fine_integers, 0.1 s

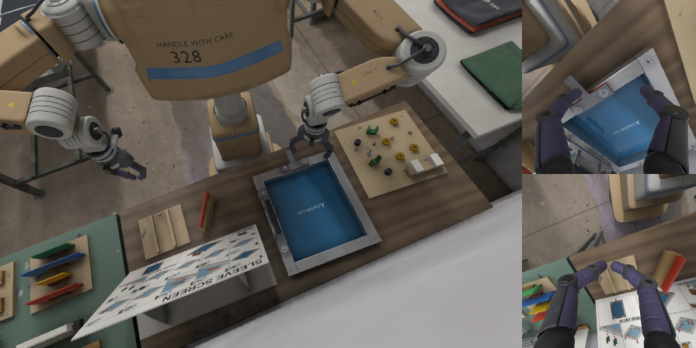R 260 -311 161, 0 0 -100, 20 98 0, 4, tips 0 -11 146, 0 10 146. L 262 229 76, 0 0 -100, 45 90 0, 89, tips 0 56 146, 0 -50 147. Base. Camera 648 37 836, -41 2 -91, 21 98 -7
25981,-31126,16131,-3222,-31246,9,448,0,-1095,14638,0,1013,14633,26237,22949,7588,7181,30551,-64,8850,0,5552,14620,0,-4959,14657,0,0,0

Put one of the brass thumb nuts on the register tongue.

25983,-31130,16128,-3226,-31240,28,476,0,-1092,14642,0,1047,14646,25151,27897,7572,7191,30598,-15,7220,0,4852,14620,0,-3759,14657,4,-2,0
